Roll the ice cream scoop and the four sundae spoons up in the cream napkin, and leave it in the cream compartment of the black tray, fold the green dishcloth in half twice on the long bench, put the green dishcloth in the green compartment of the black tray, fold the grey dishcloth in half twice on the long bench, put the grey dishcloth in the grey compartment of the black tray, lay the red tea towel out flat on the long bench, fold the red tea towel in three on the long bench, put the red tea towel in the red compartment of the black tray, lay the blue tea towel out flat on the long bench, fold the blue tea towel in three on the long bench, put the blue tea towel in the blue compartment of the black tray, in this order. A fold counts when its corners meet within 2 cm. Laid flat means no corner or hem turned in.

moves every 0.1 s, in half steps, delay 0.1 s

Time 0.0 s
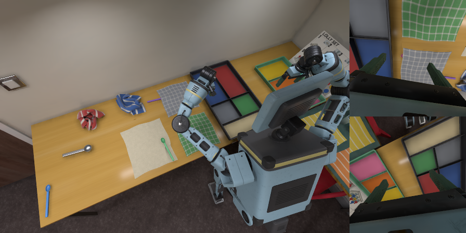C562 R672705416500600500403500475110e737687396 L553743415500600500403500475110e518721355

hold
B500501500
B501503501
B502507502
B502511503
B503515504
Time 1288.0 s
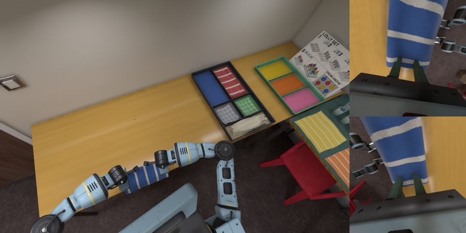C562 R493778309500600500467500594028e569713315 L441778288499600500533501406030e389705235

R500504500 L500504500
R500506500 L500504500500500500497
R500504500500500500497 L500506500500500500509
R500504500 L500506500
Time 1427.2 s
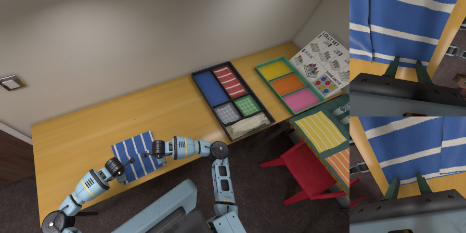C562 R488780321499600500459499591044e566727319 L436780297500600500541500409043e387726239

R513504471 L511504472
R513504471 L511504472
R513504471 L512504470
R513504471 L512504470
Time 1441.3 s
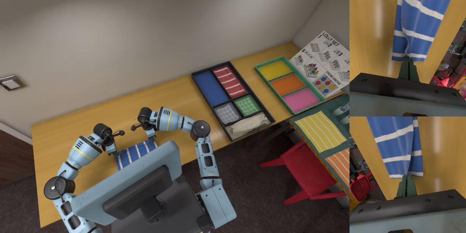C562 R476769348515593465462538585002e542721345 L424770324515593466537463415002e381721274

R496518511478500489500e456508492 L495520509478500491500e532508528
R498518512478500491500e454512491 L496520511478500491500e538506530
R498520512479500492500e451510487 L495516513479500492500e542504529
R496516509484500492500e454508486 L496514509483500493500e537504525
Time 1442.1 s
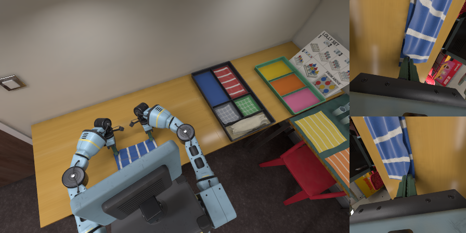C562 R474776352525579444468561572002e525723341 L422776328524579444532439428002e394723283

hold
hold
hold
hold
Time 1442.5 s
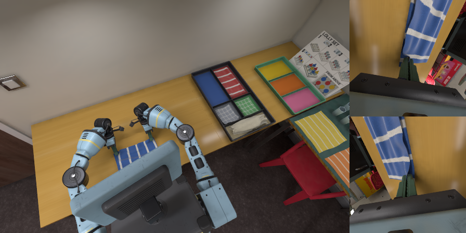C562 R474776352525579443468562572002e524724341 L422777328524579444532439428002e395723283

R502498494504500501500 L502498494502500501500
R506496490506500502500 L504496489504500501500
R509492482509500504500 L508492484509500504500
R511490478512500507500 L510490480511500504500
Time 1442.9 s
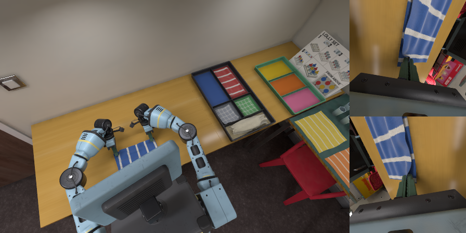C562 R475776350524581446467559574002e527722342 L423776326523581446533441426002e392723282

R511486478512500507500 L511488478513500505500
R509484478513500505500 L508484479513500505500
R508482479513500505500 L505480481513500505500
R507478481514500508500 L505478482513498505500
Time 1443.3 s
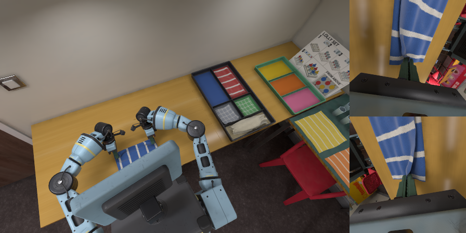C562 R477773346520587455465549579002e537718344 L425773322520587454535450421002e385719277

R508476484514500508500 L507480483515498506500
R508476484515500506500 L506480485515500506500
R508478484513500505500 L506478485515500506500
R506478485512500507500 L506476485513500505500
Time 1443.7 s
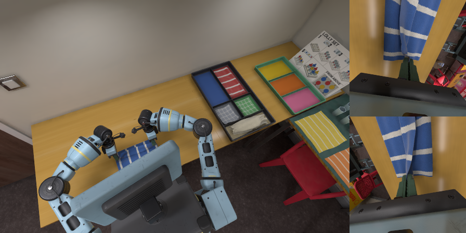C562 R479767342516592465462538584002e544713345 L426769318516592464538461416002e380714271

R508476486514500508500 L506474485513500505500
R510474487515500506500 L505474487514500508500e488470480
R507474488513500505500 L505474487514500508500e490468481
R504472489513500505500 L506474490513500505500
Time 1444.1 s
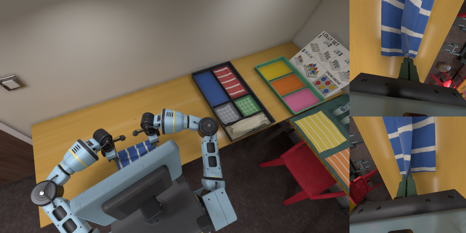C562 R480762339511596475461528588002e550708344 L427763315511596475539472412002e376709267

R504474491513500505500 L504474491511500504500
R505472493513500505500 L504472491513500505500
R505472493510500506500 L504470491513500505500
R503474493510500506500 L504472491510500506500
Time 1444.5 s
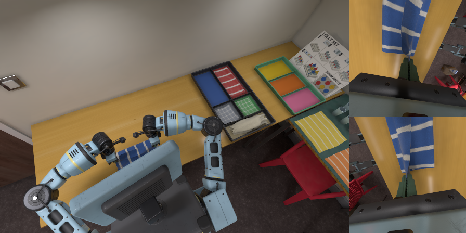C562 R481756337507598484460517590002e554703343 L428757313508598484540482410002e374704263

R502480494509500504500 L503478493509500505500
R501484496507500503500 L502484494507500503500
R501492498 L501492498504500501500
L501498498
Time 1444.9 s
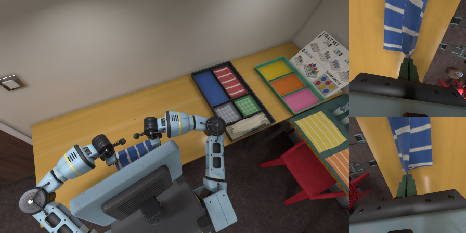C562 R482752336504599490459510591002e556700342 L429753311505599490541489409002e373700261

hold
hold
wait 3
R501500498
Re500492496
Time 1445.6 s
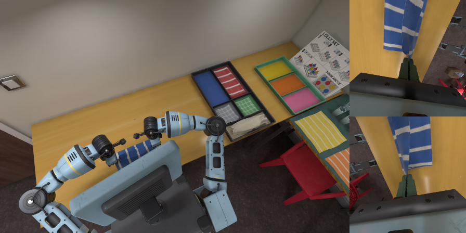C562 R482752336504599490459511591002e557699342 L429753311504599490541489409002e373700261

Le501496498
hold
hold
hold
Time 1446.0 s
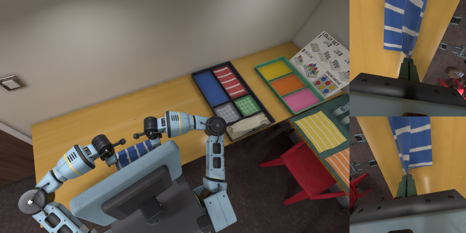C562 R482752335504599490459511591002e557698342 L429753311504599490541489409002e374699260

hold
hold
hold
hold
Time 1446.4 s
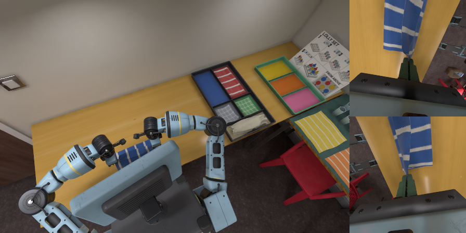C562 R482752335504599490459511591002e557698342 L429753311504599490541489409002e374700260

hold
R499502504498500499500 L498502506498500499500
R495504509496500499500 L498504510496500499500
R492508514493500497500 L496504516493500497500
R491510518491500496500 L493506519491500496500
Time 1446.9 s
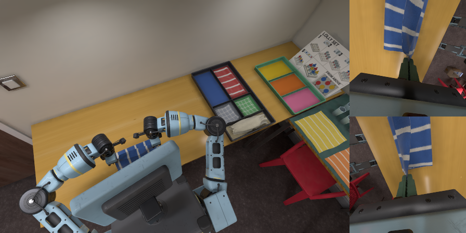C562 R481752336505599489459512591002e556698342 L429753312505599489540488409002e374700261

R493510519490500494500 L493508519490500494500
R493508519490500494500 L493510517490500494500
R491510518489500496500 L493510519491500496500
R491510518489500496500 L493510517491500496500
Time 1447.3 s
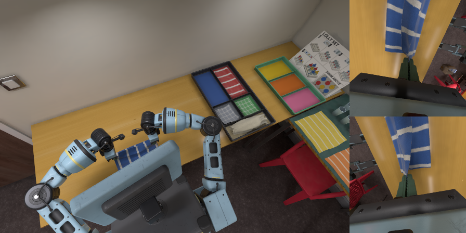C562 R480754340509598481460521589002e552701343 L427755316509598481540479411002e376703265

R492512514489500496500 L494512515489500496500
R493514512489500496500 L492514514487500495500
R494516515490500494500 L492516514487500495500
R496516516490500494500 L494518515489500496500
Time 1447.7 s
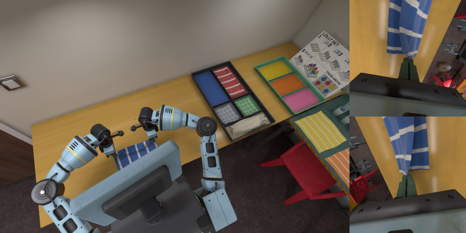C562 R478757343512595472461530587002e547705343 L425757320512595473539470413002e379706269

R495518513487500495500 L494518515489500496500
R493518512487500495500 L494516515487500495500
R492518514490500494500 L492516514487500495500
R494518515490498494500 L493518512490500494500
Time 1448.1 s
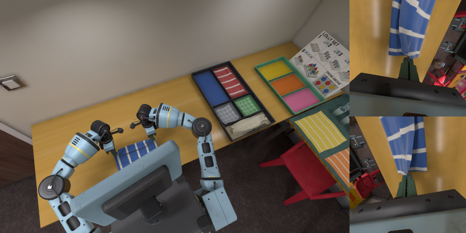C562 R477761347516592464463540584002e542709344 L424761323516592464538461416002e382709273

R496522511489500496500 L495518509491500495500
R497522507491500496500 L495520507491500496500
R496520509491500496500 L497520507489500496500
R496520511489500496500 L498520510489500496500
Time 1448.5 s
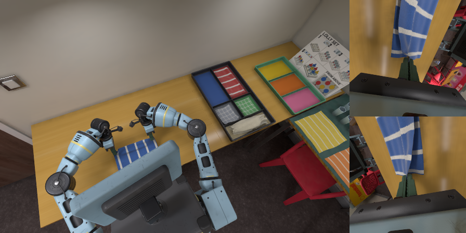C562 R475765349519588457464547580002e536713343 L423765325519588457536453420002e385713276

R496522511490500494500 L498522510491500496500
R497522507491500495500 L498522510491500496500
R498522506491500496500 L497522507489500496500
R498522506489500496500 L498522506489500496500e525512518
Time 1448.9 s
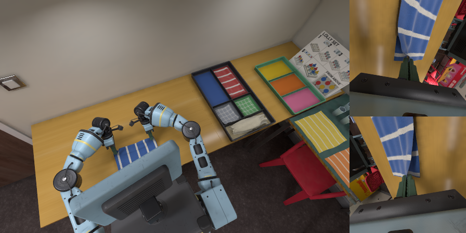C562 R475770351522584450466555576002e530718342 L422769327522584450534446424002e390718280

R497522503489500496500 L499524502491502496500e518506514
R499522497493500497500e484516496 L501522498493500497500e512508509
R501516496 L502516494496500499500e502506501
R501510496 L500510494e497502497
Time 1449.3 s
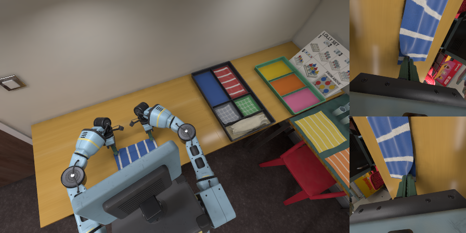C562 R474775352525579444468561572002e525723341 L422775328524579444532439428002e394721283

R503510497 L498510495e495504496
hold
hold
hold
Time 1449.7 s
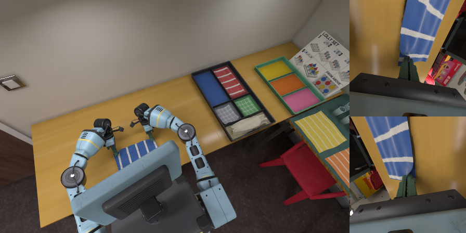C562 R475776351525579444467561572002e526723341 L422776327525579444532439428002e394721283

hold
R501498496500500500514 L501500496500500500514
R502496494500500500510 L502498494500500500510
R502496494 L504496495
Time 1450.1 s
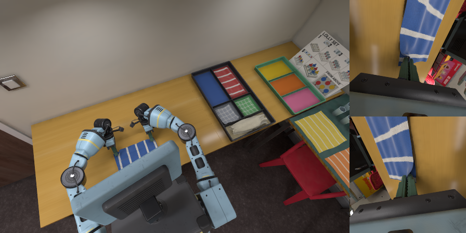C562 R475776351525579444467561572010e526723342 L422776327524579444532439428005e393721283

R502498494500500500506 L503496497500500500506
R500498494 L503496497
R500496496 L501494498
R497488503 L499488504
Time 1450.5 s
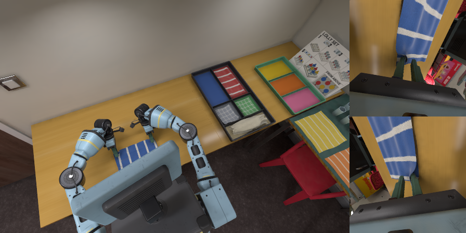C562 R475775350525579444467561572018e528722342 L423775326524579444532439428018e392720282

R496478511500500500503 L494480510500500500504
R493468519502500501500 L491468518502500501500
R491460522506500502506e482470491 L487458523506500502506
R493454523517500507500 L485454522517500507500
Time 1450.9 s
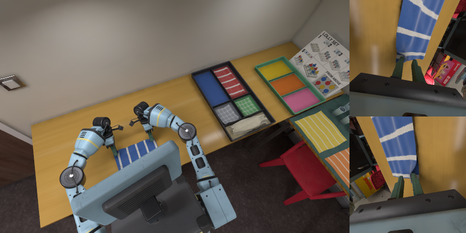C562 R474771352524579444467561572021e526720341 L422771328524580444532439427022e394718283

R498452521528500511503 L485454516526500510500
R503460510530500512500 L490462503529500513500
R505462498531500514500 L496464494531500514500
R510470485531500514500 L502472484531500514500
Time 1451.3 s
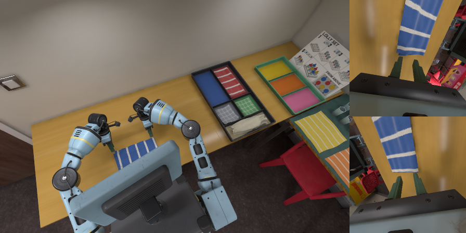C562 R473761356519589459464545582030e531710342 L419761331518589458536455419028e390709279

R516472476529500513500 L508476475532500512505
R518476470529500513500 L510476469530500512500
R516478470529500513500 L510476469527500513497
R512482475524500511500e544468491 L510480474524498511500
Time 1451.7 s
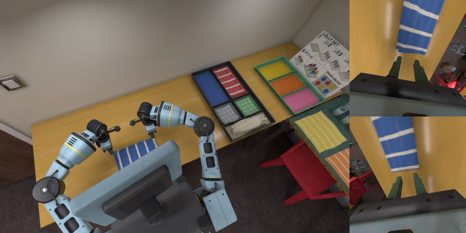C562 R476755351509598481460521589030e546702343 L420756326509598481539479411033e380700268

R508486484517500507500 L509486482517500507500
R505494491507500503500 L504494491507500503500
L501496498502500501500
hold
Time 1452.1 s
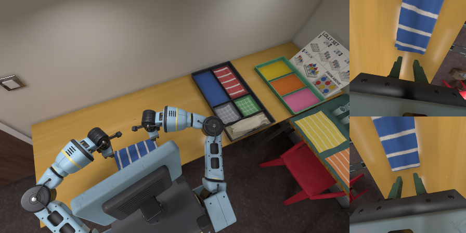C562 R478752347503600494459506591030e553697341 L422753322503600494541493409030e376697262

hold
L502510501500500500511e502498501
L506522502500500500533e503502503
L507534505
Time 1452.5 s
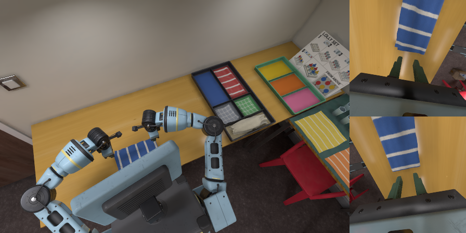C562 R478752347503600494459507591030e553697341 L422753322503600494541493409030e376697262

L506544507502500501539
L507548505
L507550503502500501532
R500500500 L509550504
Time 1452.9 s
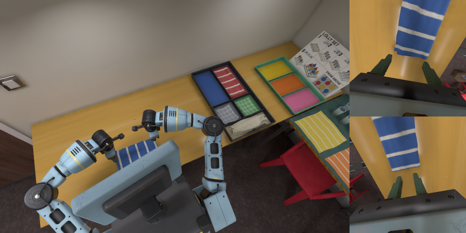C562 R478752347503600494459507591030e553697341 L423762323502600495541494409084e377700264

L509548504502500501511
L504546500
L501546498
L499538497e499512504
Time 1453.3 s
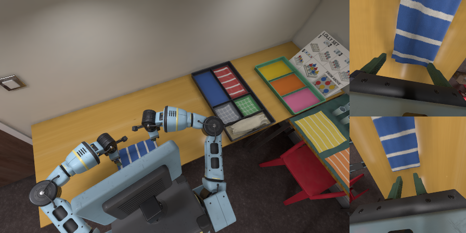C562 R478752347503600494459507591030e553697341 L425773324502600495541495409109e377705266

L500528496
L501514496
hold
L501498496
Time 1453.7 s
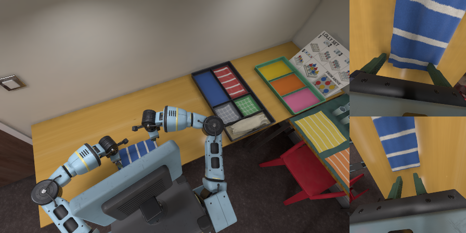C562 R478752347503600494459507591030e553696341 L425779323502600495541495409109e376708267

L502498494
L505500493
L505500493
L504500495
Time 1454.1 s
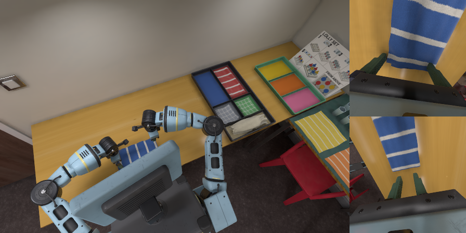C562 R478752347503600494459507591030e553696341 L426779322502600496541495409109e376707266

L501498496
hold
hold
hold
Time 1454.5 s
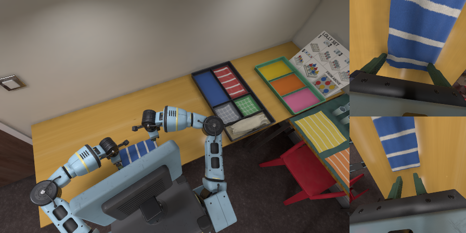C562 R478752347503600494459507591030e553696341 L426779321502600496541495409109e376707266

L499502497
hold
L500502496
L500502494502500501500
L503500493
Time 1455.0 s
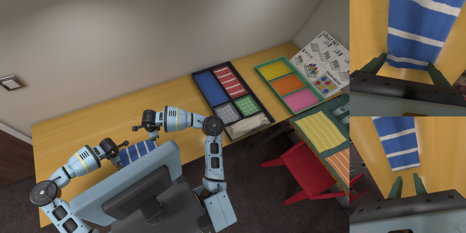C562 R478752347503600494459507591030e553696341 L426779320502600496541495409109e376707266

L505500491
L505500493
L501500496
hold
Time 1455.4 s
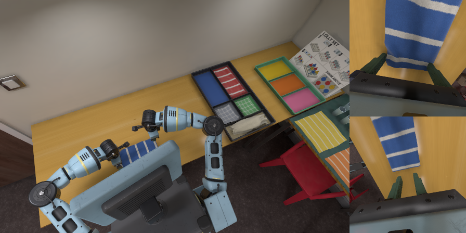C562 R478752347503600494459507591030e553696341 L427779319501600497541496409109e375707265

hold
hold
R496506505494500498504
R494514510489500496503
R489524517483500493500
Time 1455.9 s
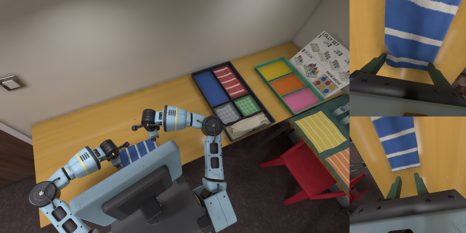C562 R478753348504600491459510591033e553697341 L427779318501600496541496409109e375707265

R486530520480500490500
R487532523478500489500
R488532521478500489504
R488534521478500489500
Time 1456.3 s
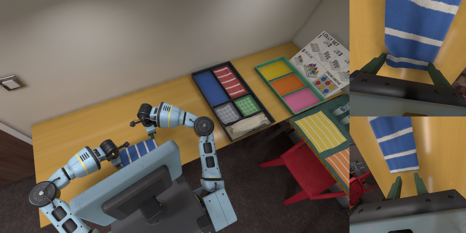C562 R475759353511596476461526588034e544703343 L427779319501600496541496409109e375707265

R486536520476500491500
R486536518476500491500
R490536515478500489500
R495538507476500489500
